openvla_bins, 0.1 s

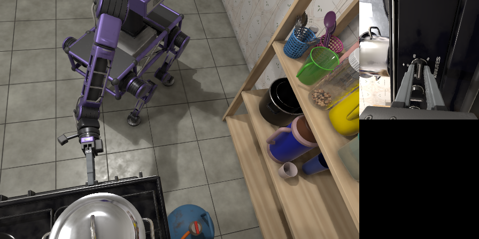R -266 193 780, 20 89 -42, -14 45 88, 20. Camera 1596, 13 -45 -88

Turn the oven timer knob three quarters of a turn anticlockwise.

128 128 128 128 128 128 89
